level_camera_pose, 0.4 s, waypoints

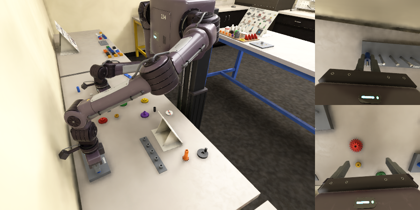R -301 617 828, 0 100 0, -50 0 87, 110. L -250 646 432, 0 100 0, -49 0 87, 17. Base. Camera 699, 0 60 80, 100 0 0
R425654457500600500450500587110 L438661358500600500451500587017 B500500500

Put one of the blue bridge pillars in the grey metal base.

L438661358500600500451500587029
